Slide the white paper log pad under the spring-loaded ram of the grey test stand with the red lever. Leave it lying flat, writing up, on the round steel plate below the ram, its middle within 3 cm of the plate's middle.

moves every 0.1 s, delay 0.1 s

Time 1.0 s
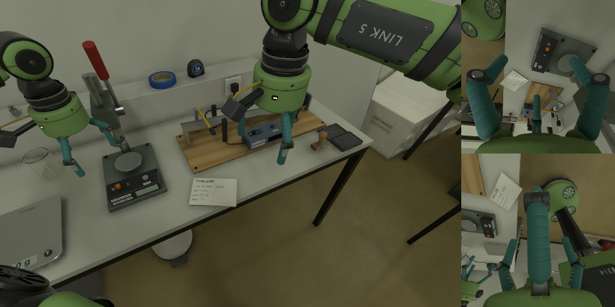C546 R518571327500600500595500468102e572528285 L417592337500600500405500532102e381535277

hold
L501502499500501500500
L502505497500503500495
L505511494500507500500
L507518490500511500490
L511525485500516500500
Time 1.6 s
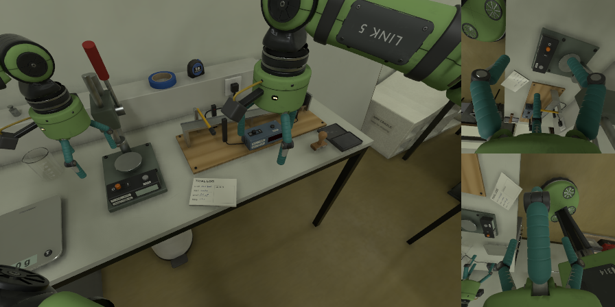C546 R518571327500600500595500468102e572528285 L417594336500600500406500535097e381535276

L513532481500520500494
L516537478500523500500
L517540477500525500494
L518541476500525500500
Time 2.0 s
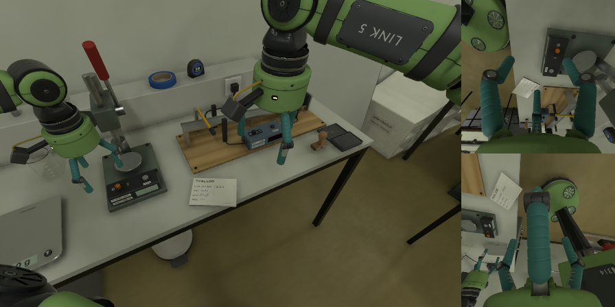C546 R518571327500600500595500468102e572528285 L421603331500600500415500552085e381535275

L518541476500526499495
L518541476500526499500
L518541476500526499495
L520539480500526500500
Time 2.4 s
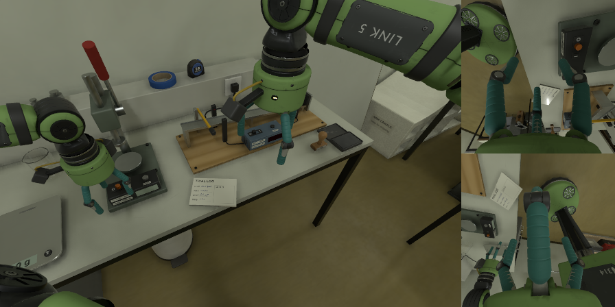C546 R518571327500600500595500468102e572528285 L426616324500600500433500574073e380537276

L524535486500526500500
L530529497500526500500
L535522508500526500500
L541515520500525500500
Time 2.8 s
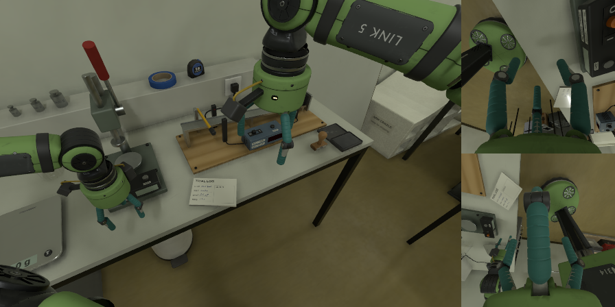C546 R518571327500600500595500468102e572528285 L434628319500600500457500590068e380548280

L546509530500525500500
L550506536500525500500
L553504538500526500500
L554503538500526500500
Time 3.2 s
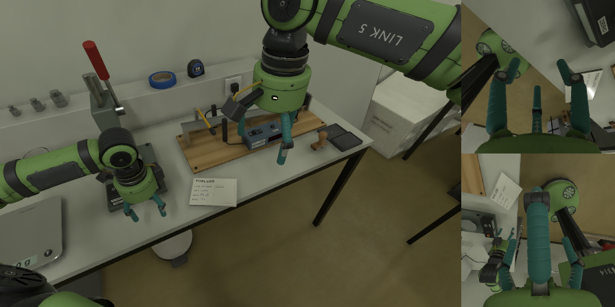C546 R518571327500600500595500468102e572528285 L447632327500600500483500598068e388576288

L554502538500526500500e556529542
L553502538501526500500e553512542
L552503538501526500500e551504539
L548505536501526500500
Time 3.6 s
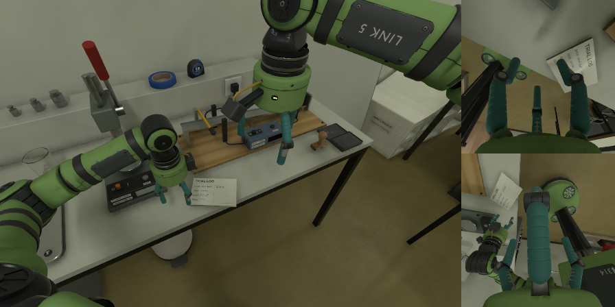C546 R518571327500600500595500468102e572528285 L463633338500600499511501599068e406589301

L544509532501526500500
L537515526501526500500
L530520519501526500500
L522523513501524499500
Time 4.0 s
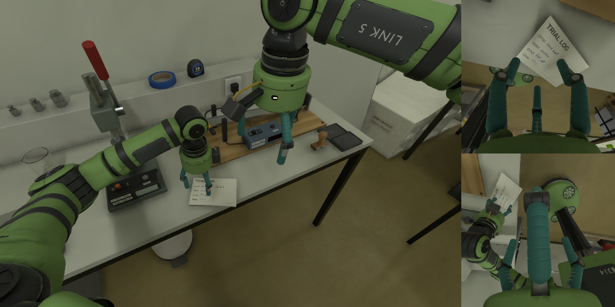C546 R518571327500600500595500468102e572528285 L478635349500600499539501592068e421589311

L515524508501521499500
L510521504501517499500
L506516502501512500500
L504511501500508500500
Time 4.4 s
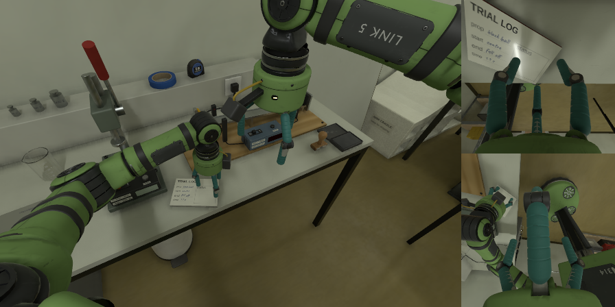C546 R518571327500600500595500468102e572528285 L484642352500600500560500580068e427591313

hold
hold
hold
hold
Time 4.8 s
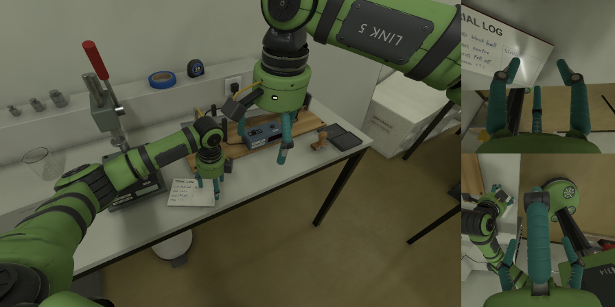C546 R518571327500600500595500468102e572528285 L485645353500600500566500576068e428591313

L492500499
L484500498500502500500
L469500497500503500500
L459500497500505500500
L458500497500505500500
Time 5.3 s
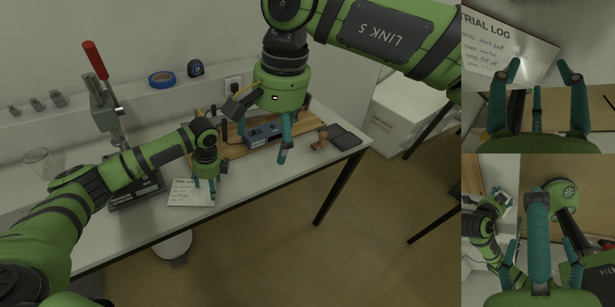C546 R518571327500600500595500468102e572528285 L481645352500600500567500575068e424591312

L466499498
L479499498500503500500
hold
hold
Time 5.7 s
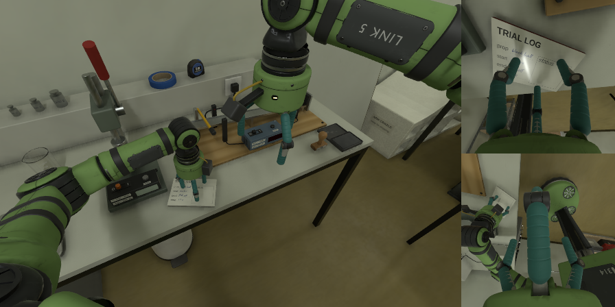C546 R518571327500600500595500468102e572528285 L470645352500600500570500572068e415589308

hold
hold
L499505500
L500510500
L500512500
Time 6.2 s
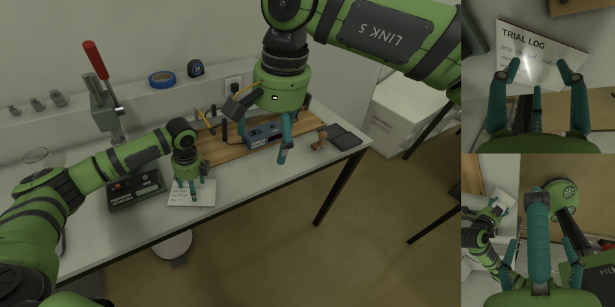C546 R518571327500600500595500468102e572528285 L469645351500600500570500571068e414588308

L501510500
L504506499500498500500
L509503497500494500500
L519503494500489500500
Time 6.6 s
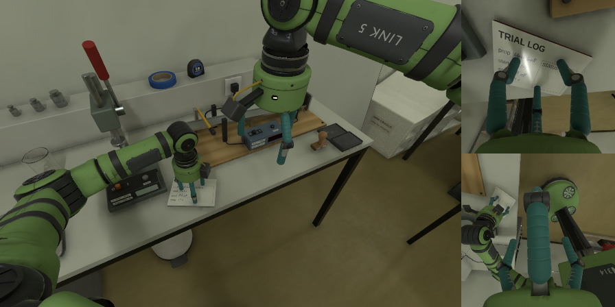C546 R518571327500600500595500468102e572528285 L469648352500600500570500571068e415590307

L528503492500484500500
L536503490500480500500
L540503490500478500500
L543503492500476500500
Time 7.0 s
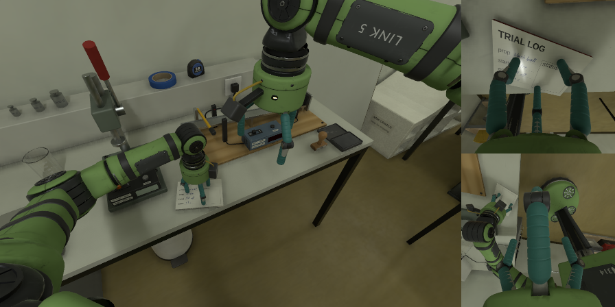C545 R518571327500600500595500468102e572528285 L476648350500600500559500581068e419592309

L544503495500476500500
L545503499500475500500
L545503502500476500500
L543503505500476500500
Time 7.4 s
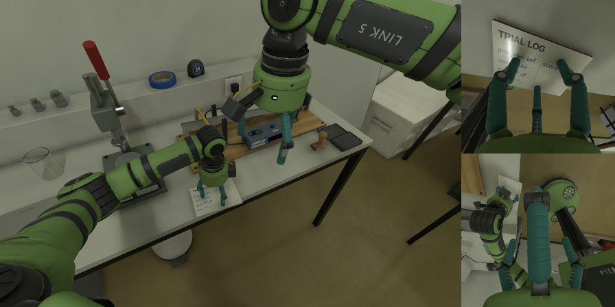C545 R518571327500600500595500468102e572528285 L489648348500600500537500593068e430596311

L540503505500478500500
L533503504500482500500
L525503503500487500500
L515503502500492500500
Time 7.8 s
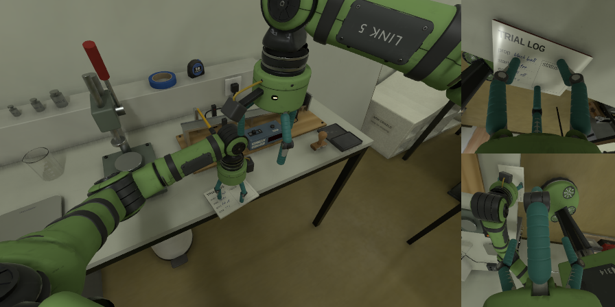C545 R518571327500600500595500468102e572528285 L501648349500600500514500599068e442597313

hold
hold
hold
hold
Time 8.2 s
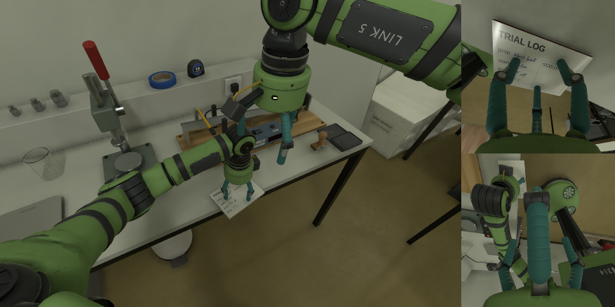C545 R518571327500600500595500468102e572528285 L505648350500600500507500600068e446597313

L501499499502502501500
L501495498505505501500
L499489496510509502500
L497484493514513503500
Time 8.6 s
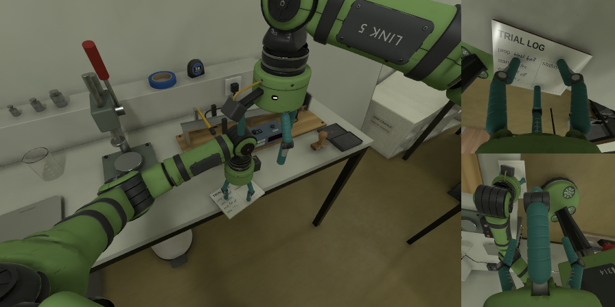C546 R518571327500600500595500468102e572528285 L505647349499600503510497599068e445597313

L494485488517516503500
L492489483518518504496
L491493480518519504500
L490496478518519504500
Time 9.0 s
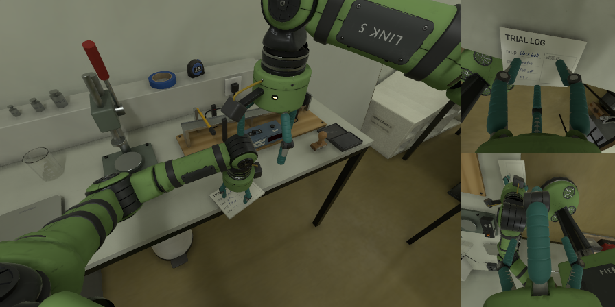C546 R518571327500600500595500468102e572528285 L503643346498598521527480594064e440597312

L489497477518519504500
L489498476518518504495
L489497476519518504500
L490497476519518504495
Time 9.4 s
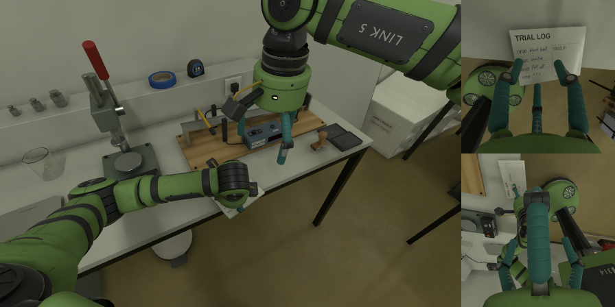C546 R518571327500600500595500468102e572528285 L500642339500591541547464581059e432598309

L490497476518519504500
L490497476518519504500
L490497476518519504500
L490497477519518504500
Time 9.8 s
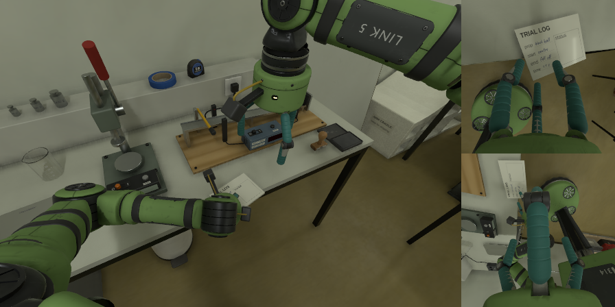C546 R518571327500600500595500468102e572528285 L496641331506581558563451561054e424598306

L492499481519518504500
L493502485519517504500
L496505491520517505500
L498508496521517505500
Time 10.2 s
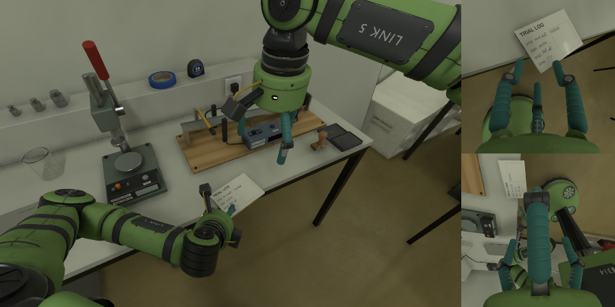C546 R518571327500600500595500468102e572528285 L494641325516568572575444536054e418599303

L499510499521516504500
L499510500521516504500
L499510500521516504500
L499511499521516504500e491498495
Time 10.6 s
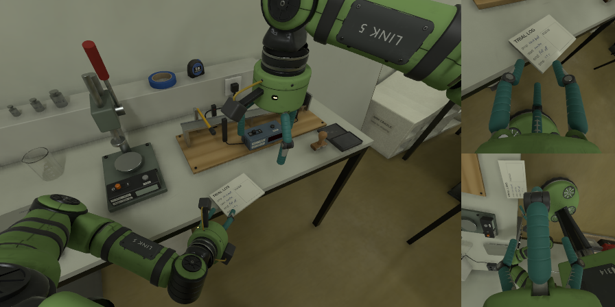C546 R518571327500600500595500468102e572528285 L493643325526551582582443509054e414599300

L500511499521516504500
L500510500520516504500
L500508500517513504500
L499507500513510503500
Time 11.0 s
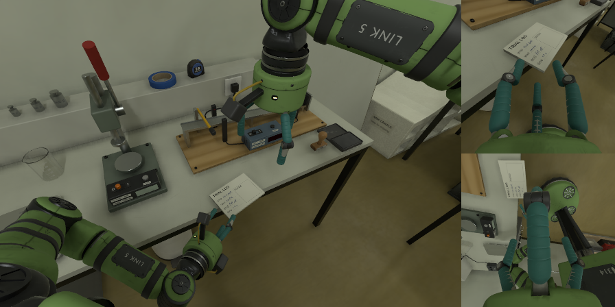C546 R518571327500600500595500468102e572528285 L493647325539533586584448482054e412599298

L499504499508506502500
hold
hold
hold
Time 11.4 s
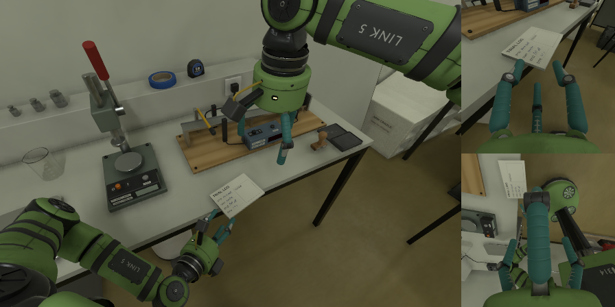C546 R518571327500600500595500468102e572528285 L493648325544526586583452472054e411599297

hold
L503501505503500498500
L505502511507499496493
L510504520513499493500
L512505526517498492500
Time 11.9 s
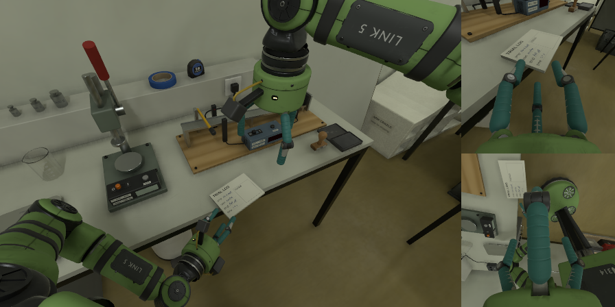C546 R518571327500600500595500468102e572528285 L494648327544522587582451470047e412600297

L513505525516499492500
L511503520513499493500
L507501513509500495500
hold
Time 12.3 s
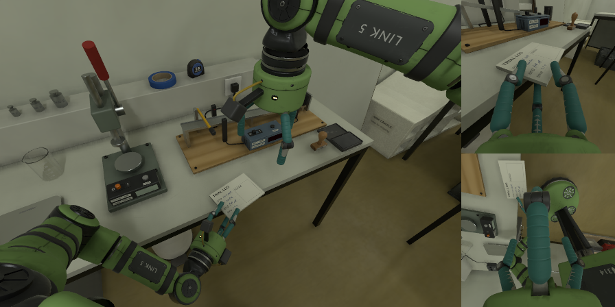C546 R518571327500600500595500468102e572528285 L498650334544503590578450463047e418605297

hold
L500500500500500500460
L500501500500500500460
L500501500500500500460
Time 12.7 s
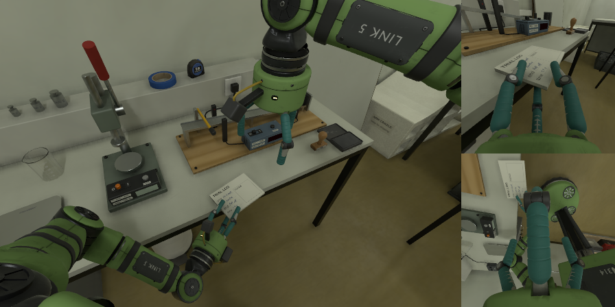C546 R518571327500600500595500468102e572528285 L498650335544500590577450461043e420606297

L500501500500500500466
hold
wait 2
L500499500
hold
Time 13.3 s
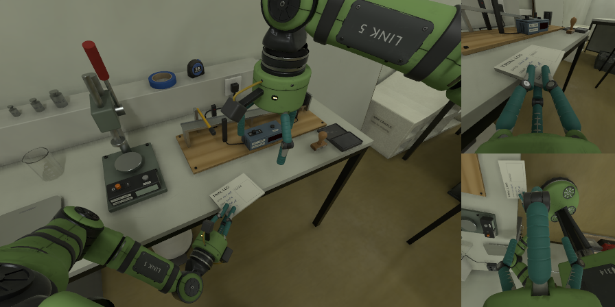C546 R518571327500600500595500468102e572528285 L498650335544500590577450462014e420606297

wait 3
L497494499
L493488498500501500500
L485478497500503501500e478481505
L475471495500504501500e467472504
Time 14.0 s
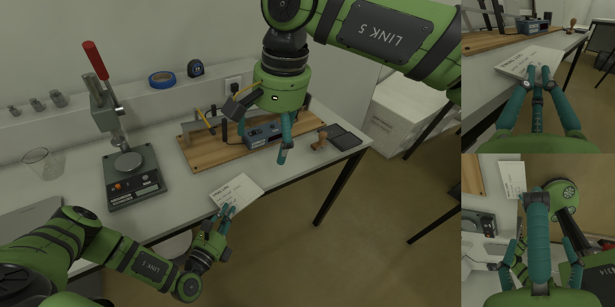C546 R518571327500600500595500468102e572528285 L498649335545500590577450462014e419605297

L461469492500505500500e456464499
L449471489500505500500e449459491
L438475487500505500500e445454484
L432479485500505500500
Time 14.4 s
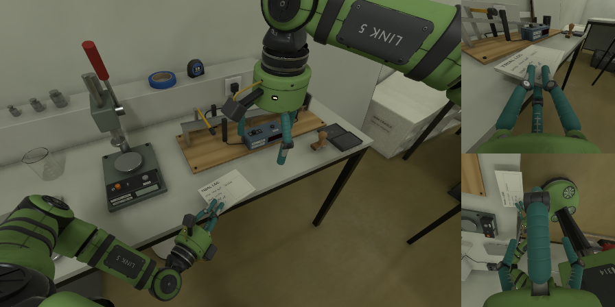C546 R518571327500600500595500468102e572528285 L487640333549501587576450458014e407595297

L429480485500505500500
L428481485500505500500
L428482484500505500500
L428482484499505500500
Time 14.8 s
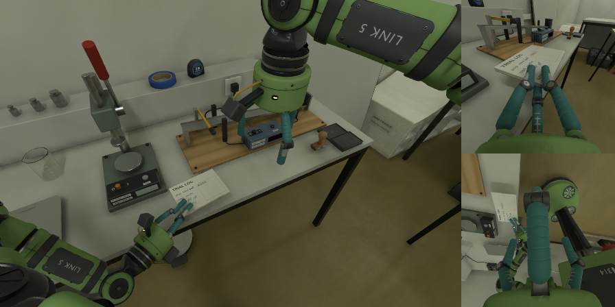C546 R518571327500600500595500468102e572528285 L465633328554502584574450454014e390579289

L428482484500505500500
L428482484500505500500
L429483485500505500500
L432484486499504500500
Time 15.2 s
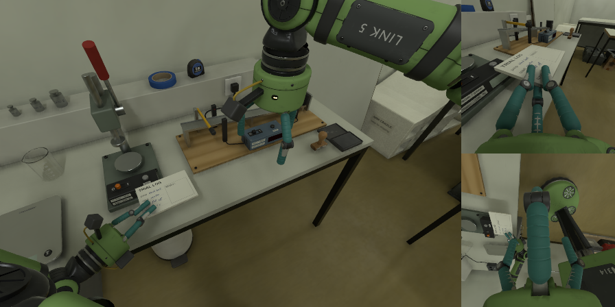C546 R518571327500600500595500468102e572528285 L443628323559503581571450450014e380563277

L444486488499503500500
L459489491500502500500
L476493495500502500500
hold
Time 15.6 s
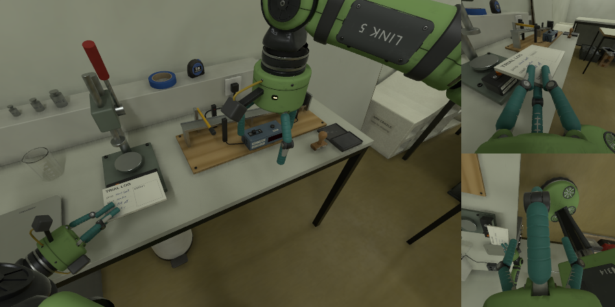C546 R518571327500600500595500468102e572528285 L424623319562504578569450448014e377552270

hold
hold
hold
L496500506500499500500
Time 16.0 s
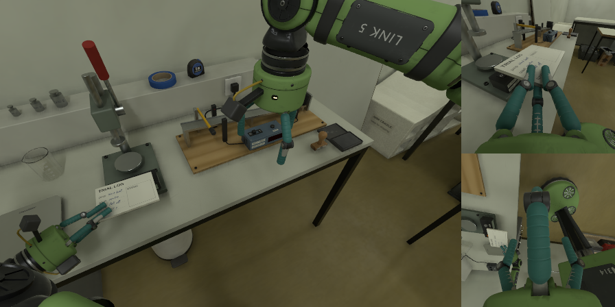C546 R518571327500600500595500468102e572528285 L421622319563504578568450447014e377551269

L493501514
L486501528499498501500
L481502540498497502500
L475502551498496502500
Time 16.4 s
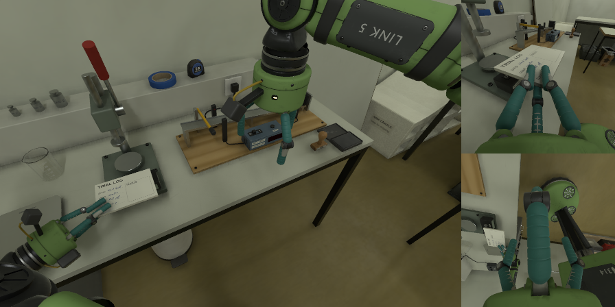C546 R518571327500600500595500468102e572528285 L418623324562505578569450448014e377551269

L472502557498496502500
L471503559497496502500
L472504558497496502500
L475507554497497502500
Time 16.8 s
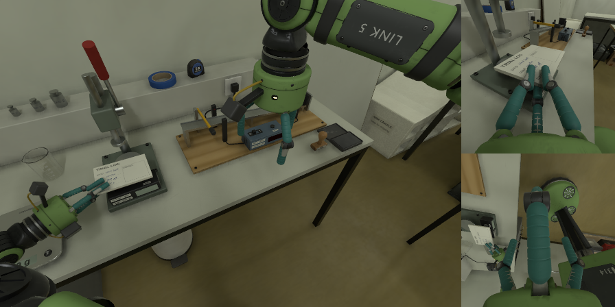C546 R518571327500600500595500468102e572528285 L410624341559508580572450452014e377553271

L479511548497498502500
L484515540497499502500
L488518532498500502500
L493519523
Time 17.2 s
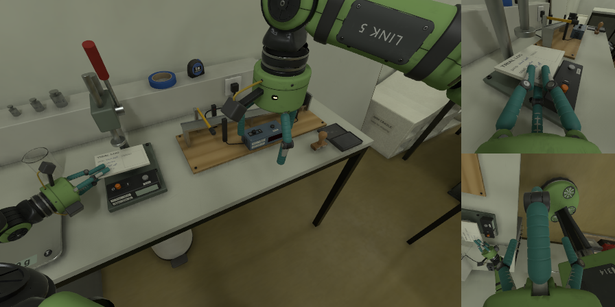C546 R518571327500600500595500468102e572528285 L403627356558512581574450454013e379558276

L496518515499500501500
L498515509
L499510505
hold
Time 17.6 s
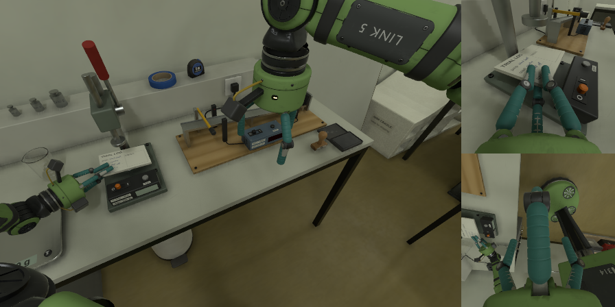C546 R518571327500600500595500468102e572528285 L402633361558514580574450455013e382565281

hold
L500501500
hold
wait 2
L500500500500500500540
